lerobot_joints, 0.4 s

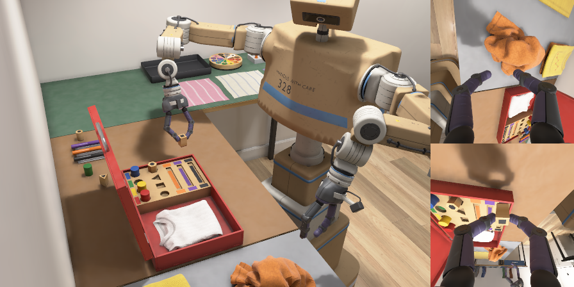R joints 100 50 -93 103 -71 15 -22, 415 -240 128, 6 37 -93, -98 19 1, 19, tips 0 -18 145, 0 18 146. L joints 94 60 -79 115 -84 -14 -42, 452 351 146, 43 -3 -90, 89 -10 44, 40, tips 0 28 146, 0 -28 147. Torso joints 464. Base. Camera 1130 756 905, -55 -63 -55, -76 65 1
{"right_j1.pos": 99.8, "right_j2.pos": 49.8, "right_j3.pos": -93.3, "right_j4.pos": 102.8, "right_j5.pos": -71.1, "right_j6.pos": 15.3, "right_j7.pos": -22.4, "right_grip.pos": 15, "right_thumb_x.pos": 0.0, "right_thumb_y.pos": -17.8, "right_thumb_z.pos": 145.2, "right_index_x.pos": 0.0, "right_index_y.pos": 17.5, "right_index_z.pos": 146.1, "left_j1.pos": 93.6, "left_j2.pos": 59.7, "left_j3.pos": -79.3, "left_j4.pos": 115.4, "left_j5.pos": -84.0, "left_j6.pos": -14.1, "left_j7.pos": -42.1, "left_grip.pos": 31, "left_thumb_x.pos": 0.0, "left_thumb_y.pos": 28.4, "left_thumb_z.pos": 146.0, "left_index_x.pos": 0.0, "left_index_y.pos": -27.8, "left_index_z.pos": 146.6, "t1.pos": 464.0, "forward.pos": 0.0, "left.pos": 0.0, "turn_left.pos": 0.0}

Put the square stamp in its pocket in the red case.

{"right_j1.pos": 99.4, "right_j2.pos": 36.0, "right_j3.pos": -94.2, "right_j4.pos": 85.3, "right_j5.pos": -70.0, "right_j6.pos": 15.5, "right_j7.pos": -23.0, "right_grip.pos": 3, "right_thumb_x.pos": 0.0, "right_thumb_y.pos": -7.4, "right_thumb_z.pos": 141.4, "right_index_x.pos": 0.0, "right_index_y.pos": 3.4, "right_index_z.pos": 140.7, "left_j1.pos": 93.6, "left_j2.pos": 59.8, "left_j3.pos": -79.3, "left_j4.pos": 115.5, "left_j5.pos": -84.1, "left_j6.pos": -14.0, "left_j7.pos": -42.1, "left_grip.pos": 32, "left_thumb_x.pos": 0.0, "left_thumb_y.pos": 28.6, "left_thumb_z.pos": 146.0, "left_index_x.pos": 0.0, "left_index_y.pos": -28.4, "left_index_z.pos": 146.5, "t1.pos": 463.7, "forward.pos": 0.0, "left.pos": 0.0, "turn_left.pos": 0.0}
